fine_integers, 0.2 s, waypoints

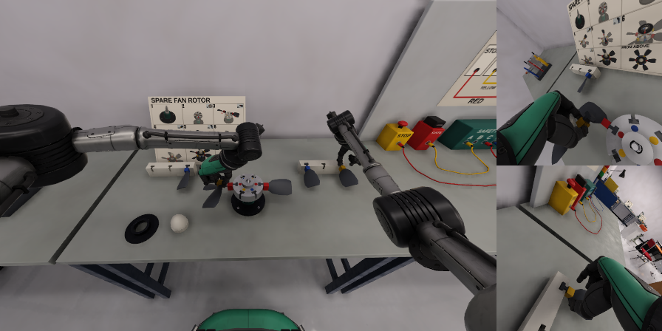R 621 -403 77, 0 0 -100, 2 -100 0, 19, tips 15 23 124, 15 71 126, 6 43 74, -10 41 65, -21 39 59. L 459 90 140, -2 1 -100, -43 -90 0, 3, tips 17 -35 124, 16 -59 126, 7 -45 62, -11 -43 56, -22 -42 51. Base. Head 0 39. Camera 118 0 537, 73 0 -69, 0 -100 0
62107,-40283,7658,31391,246,-61,1920,1481,2298,12429,1506,7086,12568,627,4350,7381,-1011,4073,6546,-2095,3886,5932,45868,8980,13991,-30573,6960,392,254,1688,-3461,12382,1594,-5912,12560,676,-4518,6249,-1053,-4332,5562,-2207,-4206,5084,0,0,0,9,6814

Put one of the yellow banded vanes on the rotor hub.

62126,-40230,7668,31393,247,-57,1947,1455,2348,12424,1436,7046,12491,619,4307,7436,-1016,4076,6566,-2074,3874,5955,44318,5477,13583,-30704,6441,393,0,2073,-6655,10882,2273,-2548,10745,672,-4441,6329,-1076,-4365,5540,-2155,-4164,5129,1,45,7,94,6800
